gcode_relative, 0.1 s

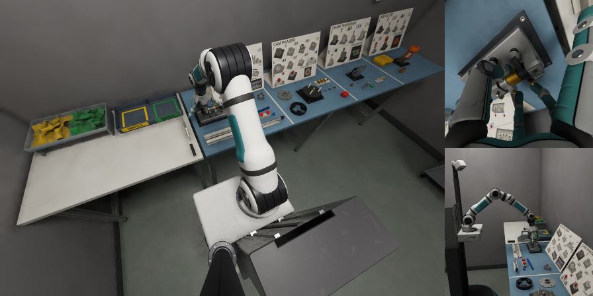R 697 -11 79, 16 -9 -98, 99 -2 16, 48, tips 0 -32 147, 113 -37 129, 18 25 147, -19 26 147, -111 -36 131. Base. Camera 4 161 783, 46 -20 -87, -39 -92 0

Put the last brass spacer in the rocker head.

G91 G1 X0.3 Y-0.2 Z1.8 A0.0 B0.0 C0.0 S45.3
M100 (ring) 0.4 -1.4 -0.5
